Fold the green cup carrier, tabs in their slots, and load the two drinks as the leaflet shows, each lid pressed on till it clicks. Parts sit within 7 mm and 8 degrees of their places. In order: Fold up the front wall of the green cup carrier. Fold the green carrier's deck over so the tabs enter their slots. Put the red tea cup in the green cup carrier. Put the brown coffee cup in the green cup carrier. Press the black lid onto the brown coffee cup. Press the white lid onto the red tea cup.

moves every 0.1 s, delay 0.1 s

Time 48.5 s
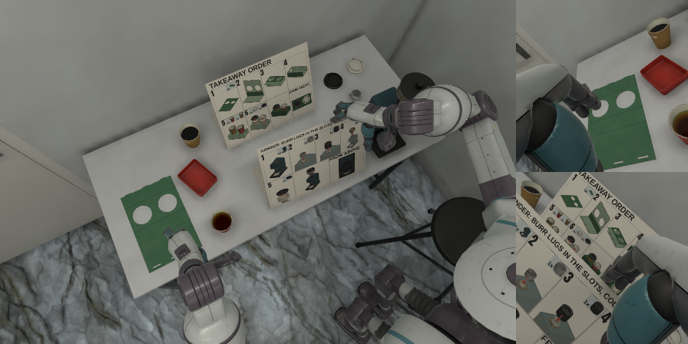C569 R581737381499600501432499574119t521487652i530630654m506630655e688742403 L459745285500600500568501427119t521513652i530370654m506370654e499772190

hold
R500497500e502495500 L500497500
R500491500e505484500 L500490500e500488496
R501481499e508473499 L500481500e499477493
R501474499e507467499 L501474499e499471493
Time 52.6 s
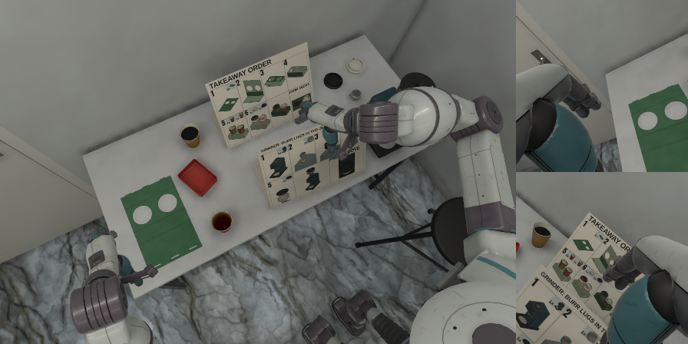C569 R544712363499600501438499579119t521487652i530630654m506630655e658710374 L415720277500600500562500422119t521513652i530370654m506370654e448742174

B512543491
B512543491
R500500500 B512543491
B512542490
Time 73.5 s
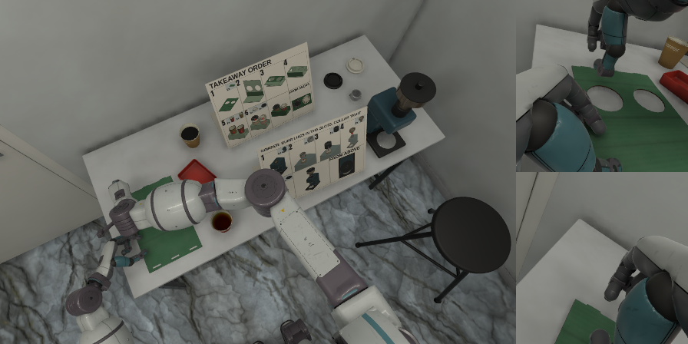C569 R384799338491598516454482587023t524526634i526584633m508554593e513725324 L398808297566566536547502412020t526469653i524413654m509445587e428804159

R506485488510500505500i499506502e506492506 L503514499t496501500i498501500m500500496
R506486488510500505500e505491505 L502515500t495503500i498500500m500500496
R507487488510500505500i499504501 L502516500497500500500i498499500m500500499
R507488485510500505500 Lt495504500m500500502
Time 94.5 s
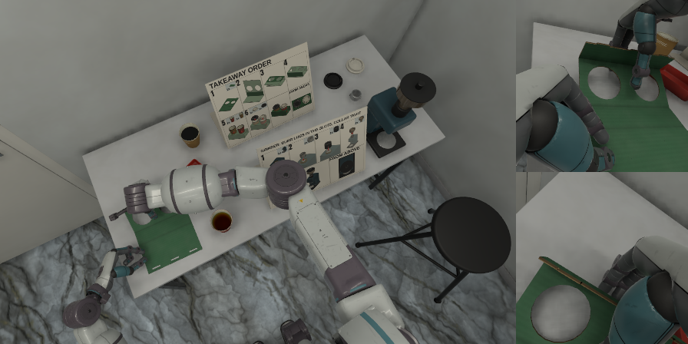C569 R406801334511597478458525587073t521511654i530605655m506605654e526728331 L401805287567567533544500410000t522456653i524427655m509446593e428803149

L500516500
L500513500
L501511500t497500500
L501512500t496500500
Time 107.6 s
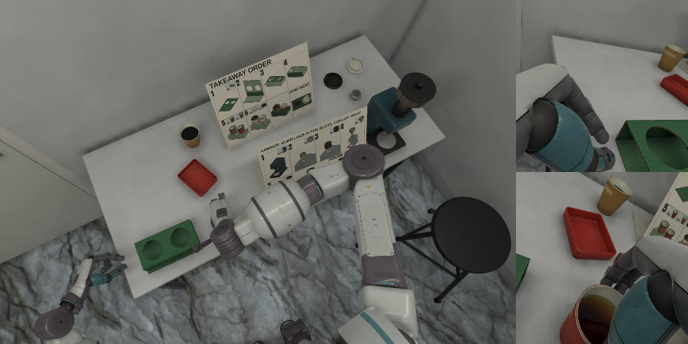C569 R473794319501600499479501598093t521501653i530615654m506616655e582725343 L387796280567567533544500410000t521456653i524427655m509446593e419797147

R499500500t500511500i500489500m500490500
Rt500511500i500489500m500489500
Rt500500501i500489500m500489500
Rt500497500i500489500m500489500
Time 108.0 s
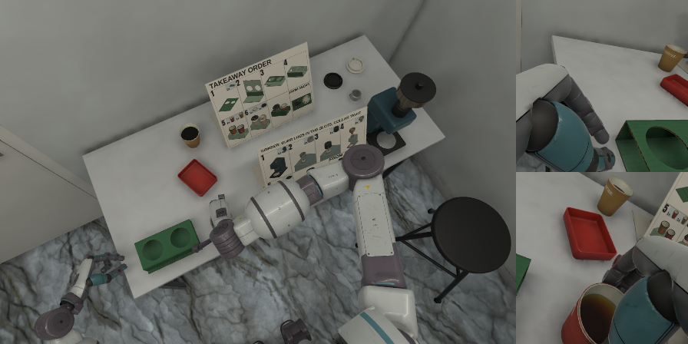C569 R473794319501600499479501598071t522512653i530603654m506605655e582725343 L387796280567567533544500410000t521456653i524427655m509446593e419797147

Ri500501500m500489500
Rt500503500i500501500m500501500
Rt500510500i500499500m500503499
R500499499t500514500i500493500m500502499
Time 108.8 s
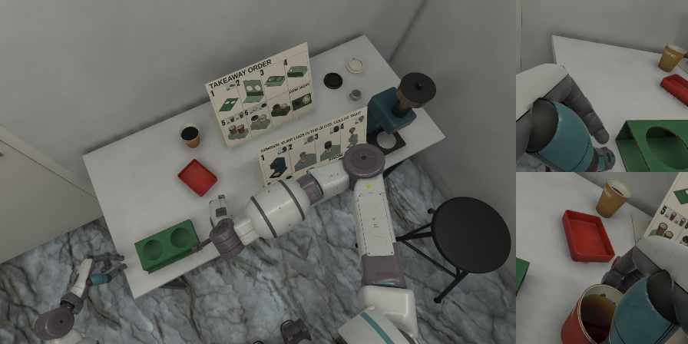C569 R473790319500600499479501598065t521513653i530598655m506597654e582724343 L387796280567567533544500410000t521456653i524427655m509446593e419797147

R499469500
R498463500
R493460497e490481503
R485458495500501499500t501513500i499490499m500496500e479477504
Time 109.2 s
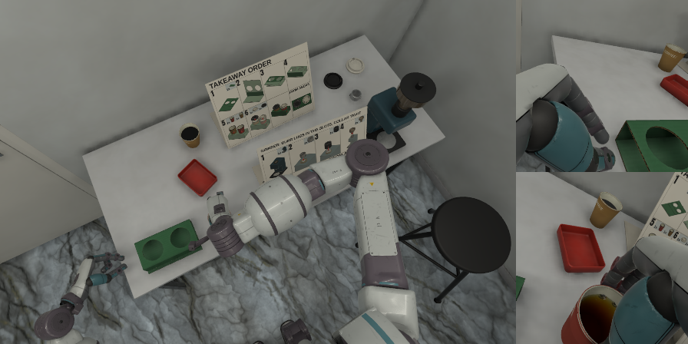C569 R473778319500600499479501598063t521513653i530597655m506596654e582718344 L387796280567567533544500410000t521456653i524427655m509446593e419797147

R472463491500502499500e464479503
R462471488500503499500e453471502
R455482485500503500500e445463499
R453489484500503500500t501514499m501496499e443464495
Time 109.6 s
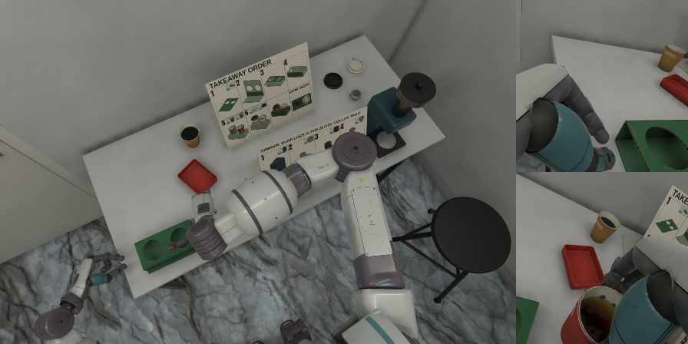C569 R459764314501600498483502598062t521513654i530597655m505595654e563705344 L387796280567567533544500410000t521456653i524427655m509446593e419797147

R453493484500502500500e444468491
R455496485500502500500e448473489
R463506488500502500500e457488489
R472516491500502500500e468504491
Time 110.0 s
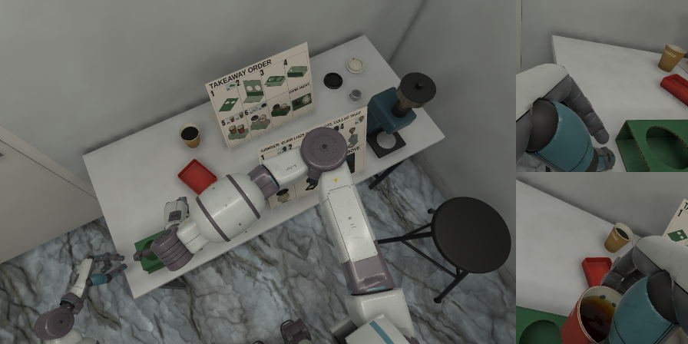C569 R441764308501600498486502599061t521514653i530597655m506595654e542695340 L387796280567567533544500410000t521456653i524427655m509446593e419797147

R484522495e482512495
R494523498e492514498
R499518500e499512500
R500512500e500508500
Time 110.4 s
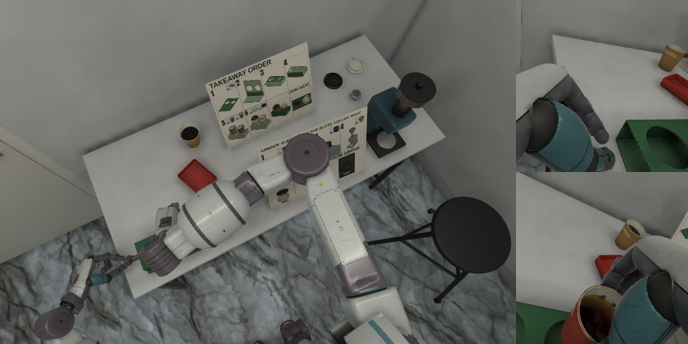C569 R436772307502600498487502599061t521514653i530596655m506595654e537699339 L387796280567567533544500410000t521456653i524427655m509446593e419797147

R500507500e500504500
L500501499
R500499500
hold
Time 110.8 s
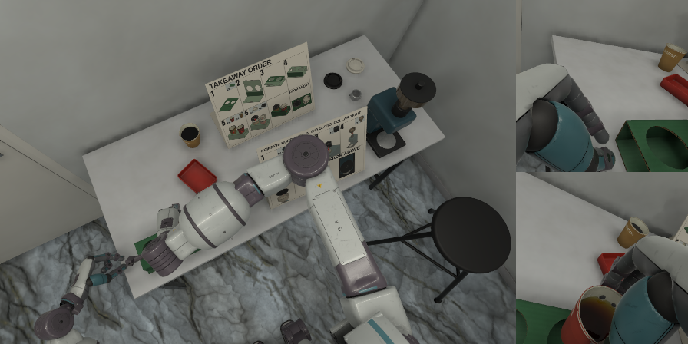C569 R436774307501600498487502599061t521514653i530596655m506595654e537701338 L387796280567567533544500410000t521456653i524427655m509446593e419797147

hold
hold
R501503496
R501507492
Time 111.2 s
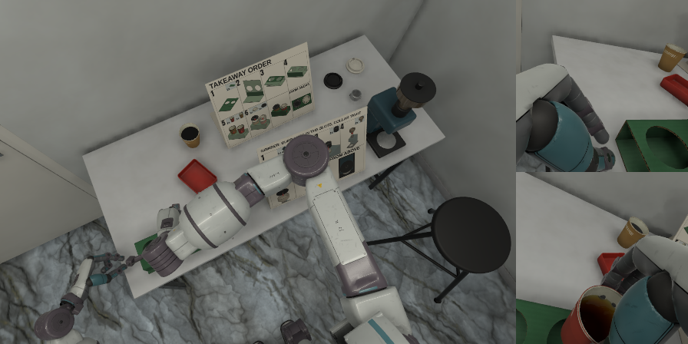C569 R436775306501600498487502599061t521514653i530596655m506595654e537701338 L387796280567567533544500410000t521456653i524427655m509446593e419797147

R501515490
R500520493
R500526496e496513498
R500527499e497513498
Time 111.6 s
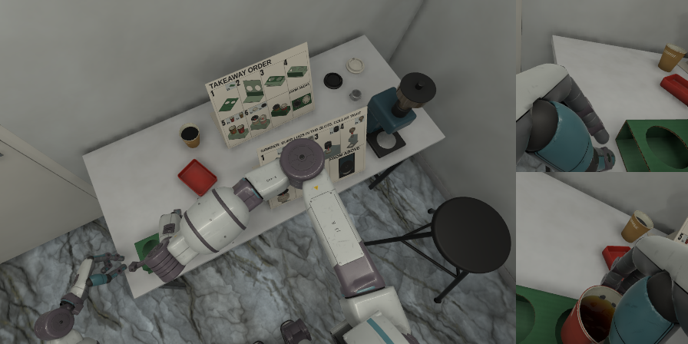C569 R437783303501600498487502599061t521514653i530596655m506595654e535706338 L387796280567567533544500410000t521456653i524427655m509446593e419797147

R500524500e499512499
R500520499500500501500e499512499
R500514499e499508499
R501510500e499505499
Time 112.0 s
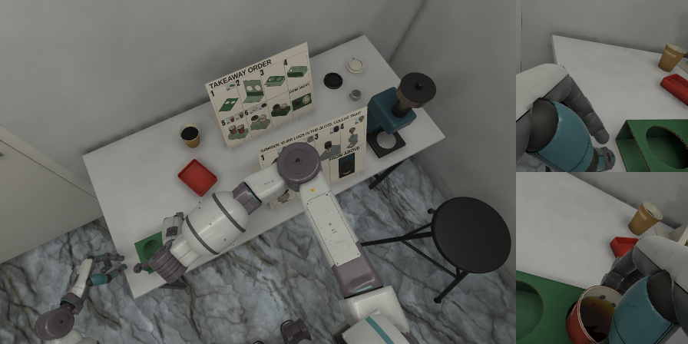C569 R436791303501600498487502599061t521514653i530596655m506595654e534710337 L387796280567567533544500410000t521456653i524427655m509446593e419797147

R500504500
hold
R500499500
hold
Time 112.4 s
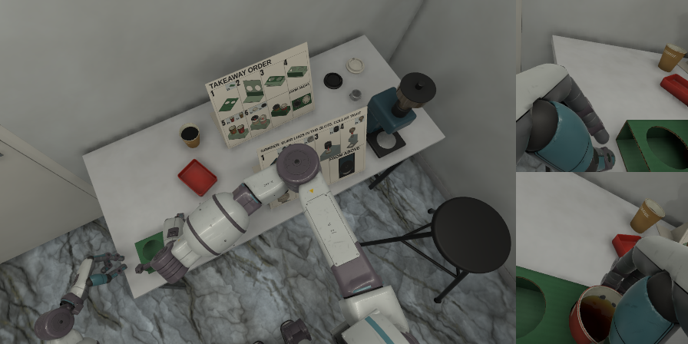C569 R437793303500600498487502599061t521514653i530596655m506595654e534711337 L387796280567567533544500410000t521456653i524427655m509446593e419797147

hold
hold
hold
hold
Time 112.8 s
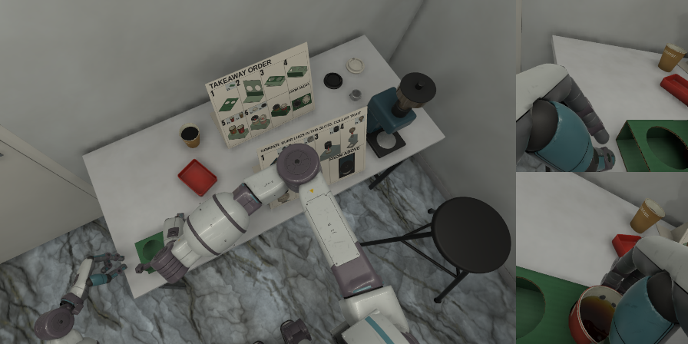C569 R437793303500600498487502599061t521514653i530596655m506595654e534711337 L387796280567567533544500410000t521456653i524427655m509446593e419797147

hold
hold
hold
hold
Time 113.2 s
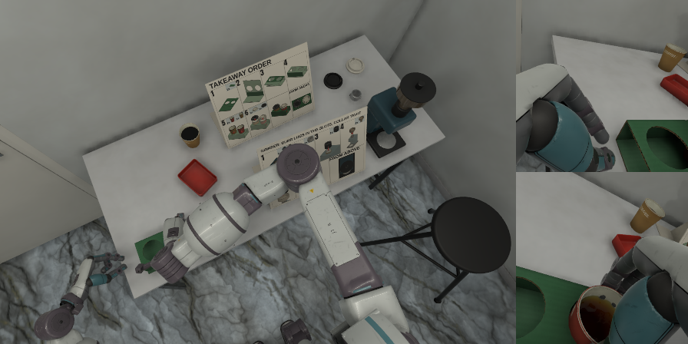C569 R437793303500600498487502599061t521514653i530596655m506595654e534711337 L387796280567567533544500410000t521456653i524427655m509446593e419797147

hold
hold
hold
hold
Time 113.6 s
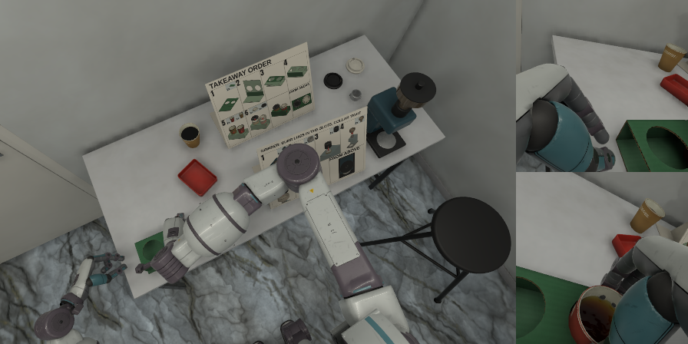C569 R437793303500600498487502599061t521514653i530596655m506595654e534711337 L387796280567567533544500410000t521456653i524427655m509446593e419797147

hold
hold
hold
hold
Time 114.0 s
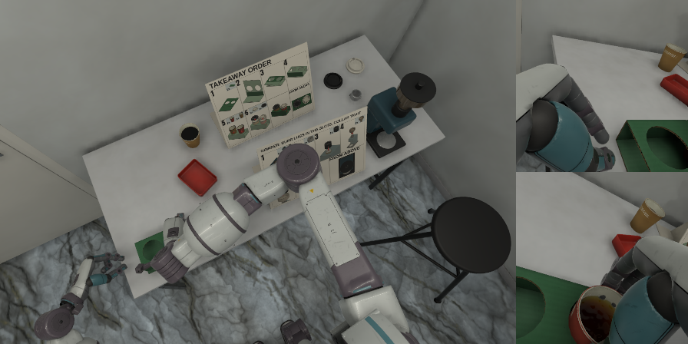C569 R437793303500600498487502599061t521514653i530596655m506595654e534711337 L387796280567567533544500410000t521456653i524427655m509446593e419797147

hold
hold
hold
hold
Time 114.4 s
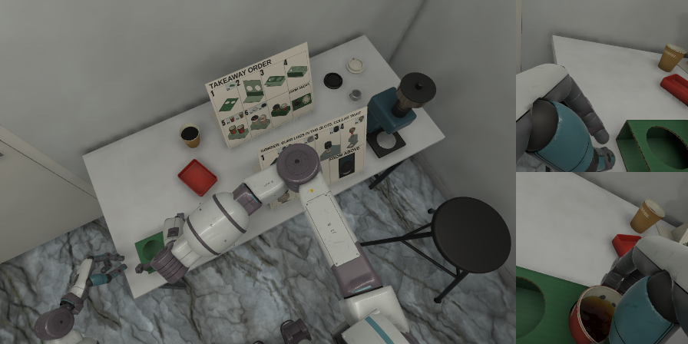C569 R437793303500600498487502599061t521514653i530596655m506595654e534711337 L387796280567567533544500410000t521456653i524427655m509446593e419797147

hold
hold
hold
hold
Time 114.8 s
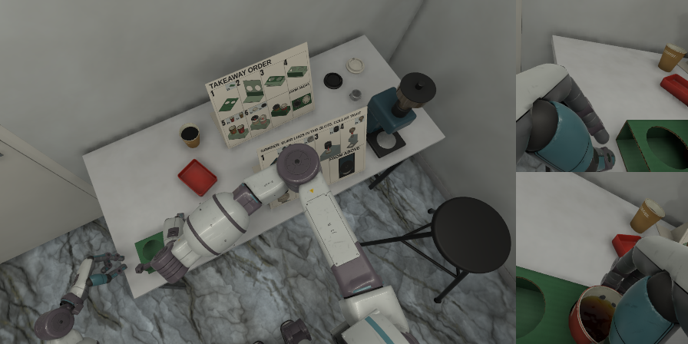C569 R437793303500600498487502599061t521514653i530596655m506595654e534711337 L387796280567567533544500410000t521456653i524427655m509446593e419797147

hold
hold
hold
hold
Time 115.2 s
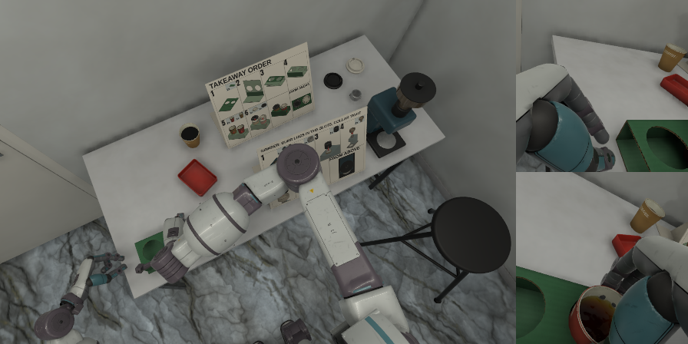C569 R437793303500600498487502599061t521514653i530596655m506595654e534711337 L387796280567567533544500410000t521456653i524427655m509446593e419797147

hold
hold
hold
hold
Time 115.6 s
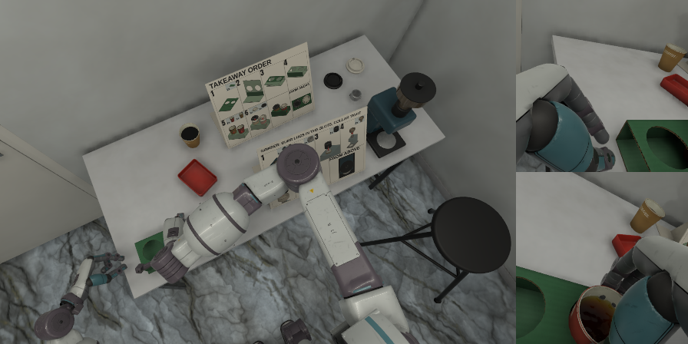C569 R437793303500600498487502599061t521514653i530596655m506595654e534711337 L387796280567567533544500410000t521456653i524427655m509446593e419797147

hold
hold
hold
hold
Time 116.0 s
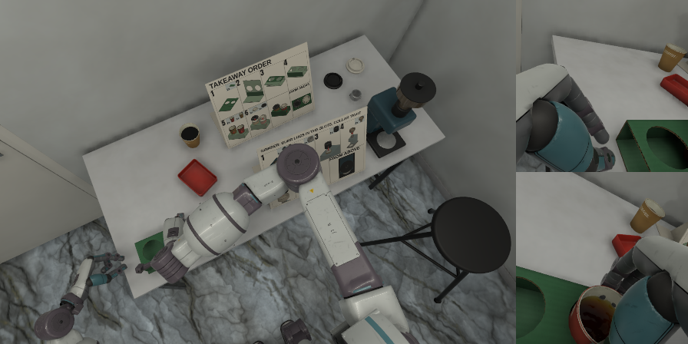C569 R437793303500600498487502599061t521514653i530596655m506595654e534711337 L387796280567567533544500410000t521456653i524427655m509446593e419797147

hold
hold
hold
hold
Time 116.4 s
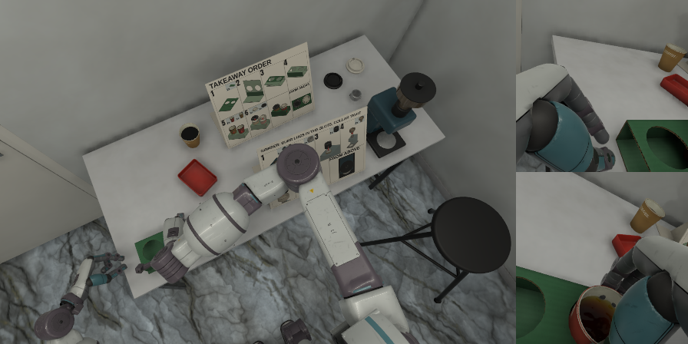C569 R437793303500600498487502599061t521514653i530596655m506595654e534711337 L387796280567567533544500410000t521456653i524427655m509446593e419797147

hold
hold
hold
hold
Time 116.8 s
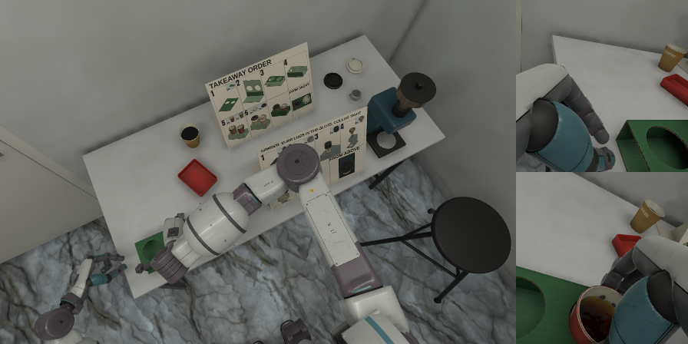C569 R437793303500600498487502599061t521514653i530596655m506595654e534711337 L387796280567567533544500410000t521456653i524427655m509446593e419797147

hold
hold
hold
hold
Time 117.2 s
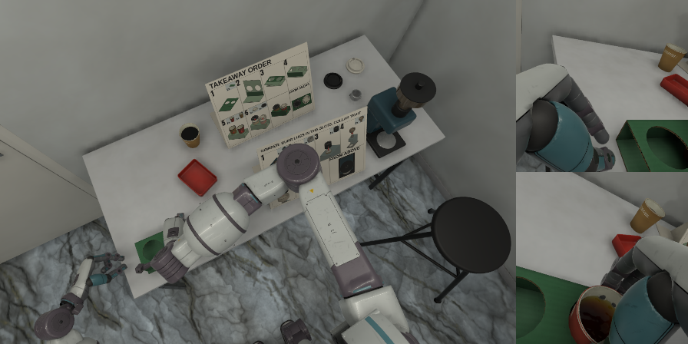C569 R437793303500600498487502599061t521514653i530596655m506595654e534711337 L387796280567567533544500410000t521456653i524427655m509446593e419797147

hold
hold
hold
hold
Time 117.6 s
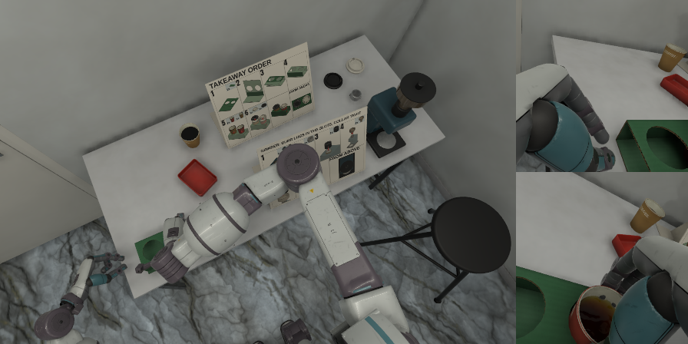C569 R437793303500600498487502599061t521514653i530596655m506595654e534711337 L387796280567567533544500410000t521456653i524427655m509446593e419797147

hold
hold
hold
hold
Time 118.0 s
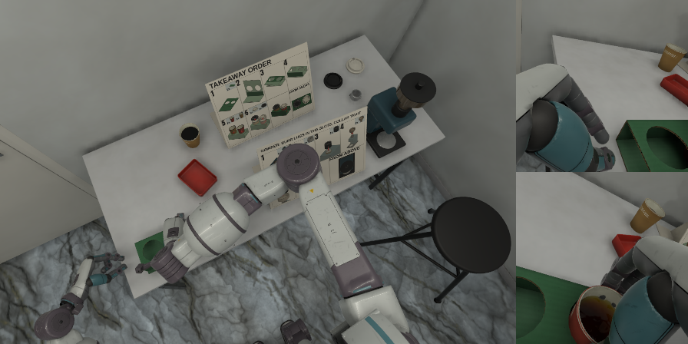C569 R437793303500600498487502599061t521514653i530596655m506595654e534711337 L387796280567567533544500410000t521456653i524427655m509446593e419797147

hold
hold
hold
hold
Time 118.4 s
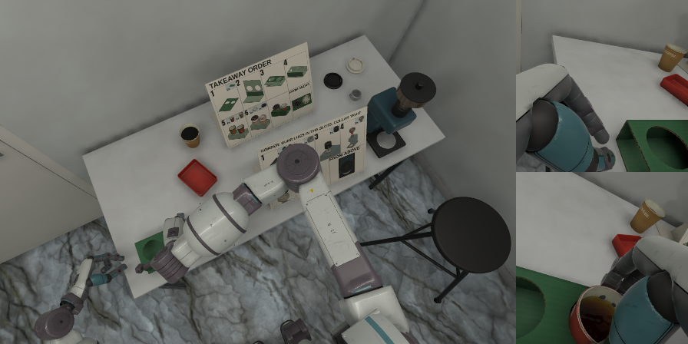C569 R437793303500600498487502599061t521514653i530596655m506595654e534711337 L387796280567567533544500410000t521456653i524427655m509446593e419797147

hold
hold
hold
hold
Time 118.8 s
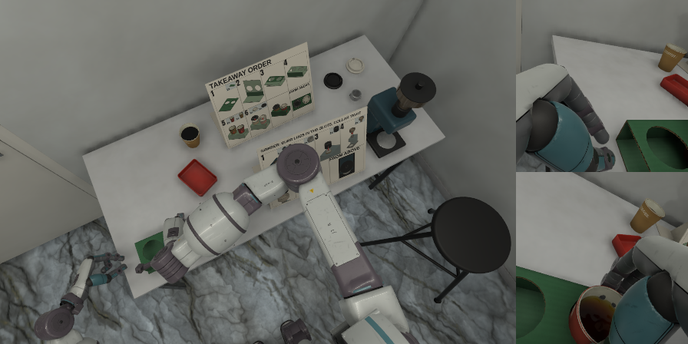C569 R437793303500600498487502599061t521514653i530596655m506595654e534711337 L387796280567567533544500410000t521456653i524427655m509446593e419797147

hold
Lt500504501i500494501m500500503
Lt500519503i500477503m499496521
Lt500538502i502462502m498480545
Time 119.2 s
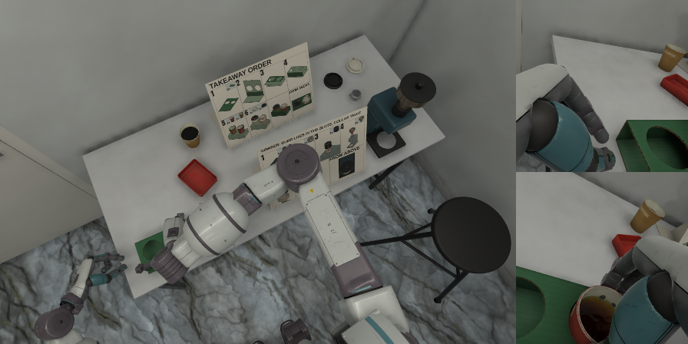C569 R437793303500600498487502599061t521514653i530596655m506595654e534711337 L387796280567567533544500410009t521462655i524419657m508446599e419797147

Lt500546499i504457499m497442555
Lt501537496i506466495m498430538
Lt500523496i504480496
Lt500511497m500475501
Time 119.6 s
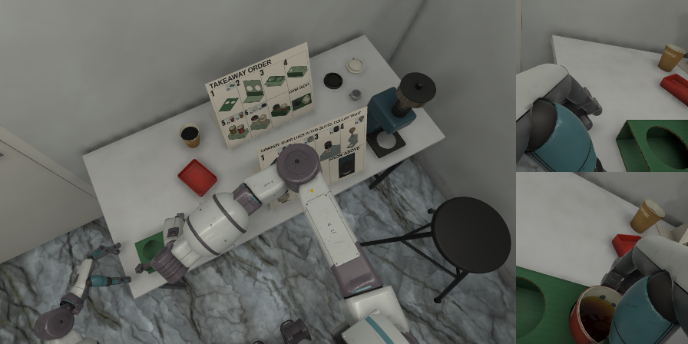C569 R437793303500600498487502599061t521514653i530596655m506595654e534711337 L387796280567567533544500410112t522509653i529376655m505378655e419797147

Lm500492499
hold
R500500500t501512499i500491499m500497500 Lt500494501i500506501m500503500
R500501500t500503500i500501500m500506500 Lt500491501i500509501m500506500
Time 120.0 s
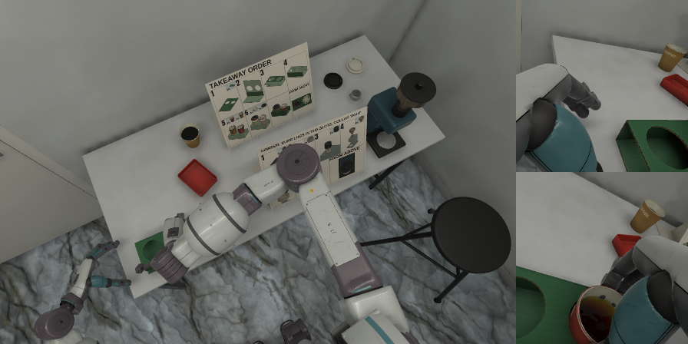C569 R437793303500600498487502599061t521514653i530596655m506595654e534711337 L387796280567567533544500410119t521512652i529372654m505371654e419797147

Rt500490501i500515501m500514501 Lt500492501
Rt500484500i500521500m500515501 Lm500505500
R500498500t500483499i500519499m500517500 L501498502500500501500t500497500i500502500m500501500
R500491500t500491499i500509499m500511499 L503493507499501502500t500499500i500501500m500503500
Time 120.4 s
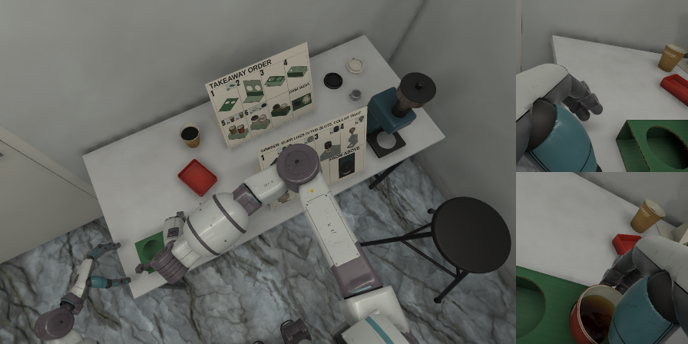C569 R437793303500600498487502599093t521500654i530616655m506611655e534711337 L387796280567567533544500410105t521504653i529380654m505377654e419797147

R502482501t500497499 L505486514498501504500t500501500
R505472504500499500500 L508479521498502507500t500501500
R510467508500497500500t500501500i500499500e517477507 L512474527497503509500
R517462514500495500500e527472509 L515470535497503511500
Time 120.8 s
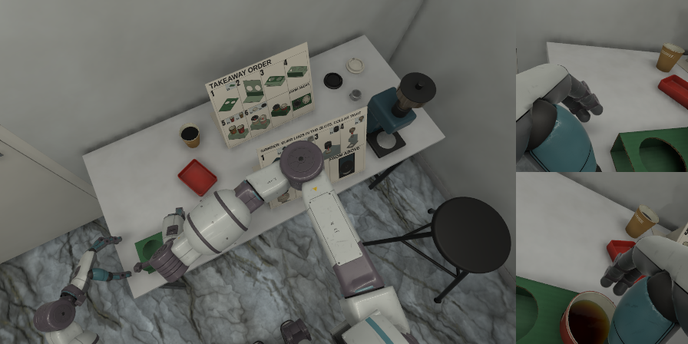C569 R438783304500600498485502599100t521497653i530619655m506618654e538706339 L390789288562573529541501409104t521504653i529380654m505379654e413794154

R524461520500493500500e539471511 L517470541497503511500
R530463524499491500500e549474511 L520474546497503511500
R533466526499490500500e555476510 L522481549497503510500
R534467528500490500500e559480508 L523487551497503510500
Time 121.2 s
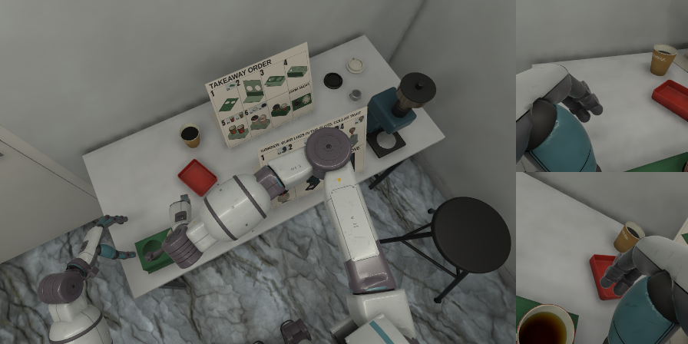C569 R449768314500600499473501596099t521498653i530618655m506618654e556695343 L396779306551583522537502407104t521504653i529380654m505379654e406789172

R534468527500490499500e559482505 L523492551497502509500
R533467527499489499500e559482501 L523493552498502509500
R533467527499489500500e561483498 L523495552498502508500
R534467528499490501500e562486495 L523495552498502509500
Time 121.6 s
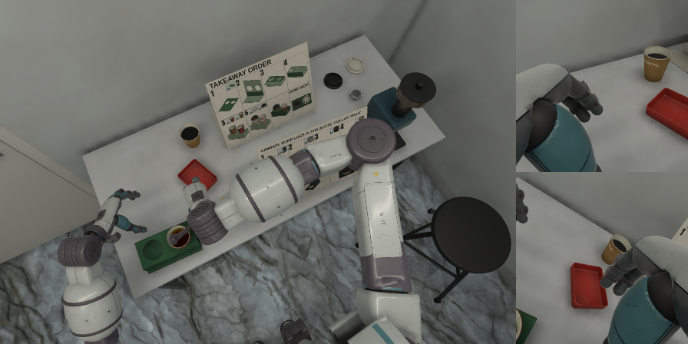C569 R461756323501600499461502592099t521498653i530618655m506618654e574689345 L404777324543589517534502406104t521504653i529380654m505379654e405786188

R534468527499490501500e558490492 L524496552498502509500
R534468527500490500500e556490490 L524496552498502509500
R534467527500490500500e554493488 L523496551498502508500
R533466528500490500500e553493485 L523495551498502508500e508489527
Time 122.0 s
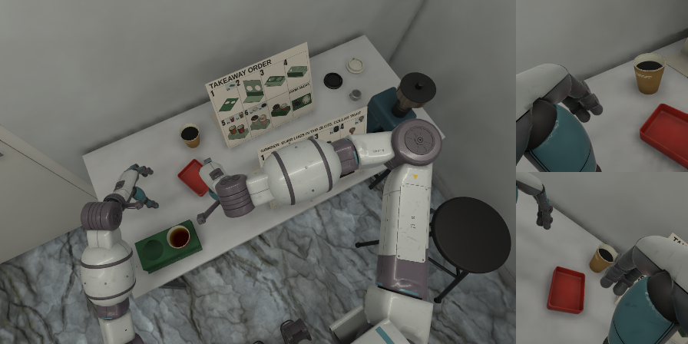C569 R477741336501600499446501584099t521498653i530618655m506618654e603684341 L414775347532594512530502405104t521504653i529380654m505379654e408779215

R534468527499490500500e550496484 L524496551498502509500e516481550
R533468527499490500500e546499484 L524497552497502509500
R533467528499490501500e542500483 L524495554498503509500
R534468528500489501500e539499482 L523497552498502509500
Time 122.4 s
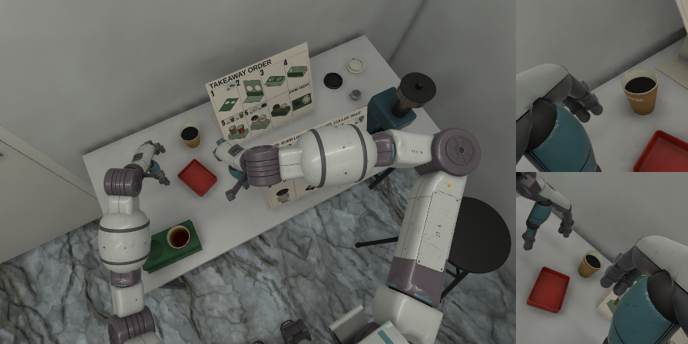C569 R490728347502600499435502576099t521498653i530618655m506618654e622682335 L422773368521597507527501404104t521504653i529380654m505379654e414769235

R534467527500489500500e535500483 L523497551498502509500
R533467527500490500500e530499484 L523495551498502508500
R533467528499490500500e528500485 L523496551499502508500
R534468528500490500500e524500486 L523498550499502508500
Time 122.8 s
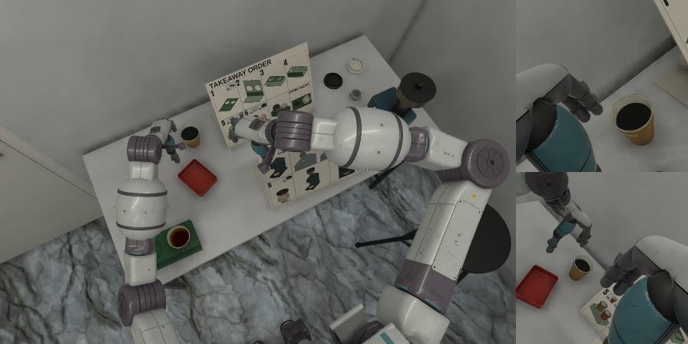C569 R502716357502600500425502567099t521498653i530618655m506618654e633682330 L430772386512599503524500403104t521504653i529380654m505379654e421760250

R533467528500490500500 L522500547499502508500
R532468527500490500500 L519505540499502507500
R530471524499491500500 L514512529500501505500e518477523
R526475521500492500500 L507515517500501503500e506486509
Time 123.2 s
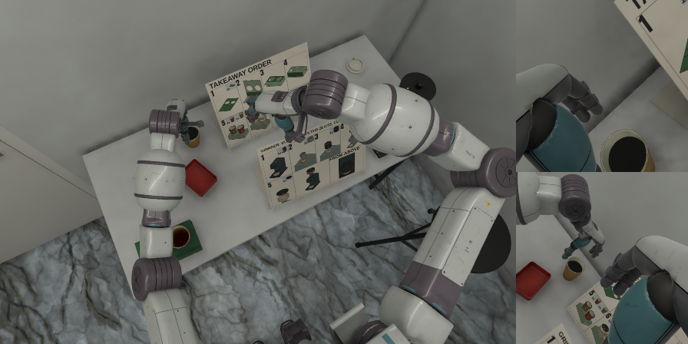C569 R518702370502600499416502554099t521498653i530618655m506618654e642683324 L438773405501600499521499402104t521504653i529380654m505379654e436743269

R520480517500493500500 L501514507e500496501
R514484512500495500500 L500509501501500500500
R510489508500497500500 L500504500
R505495504
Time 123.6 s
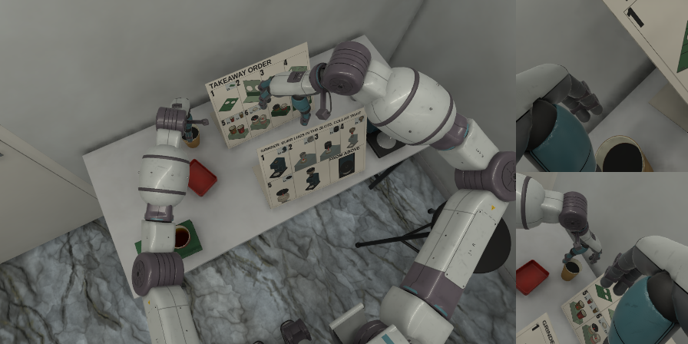C569 R524695375501600499412502547099t521498653i530618655m506618654e643682323 L438776407500600500520500402104t521504653i529380654m505379654e436742269

hold
hold
hold
L499507498t500498500i500502500m500502500
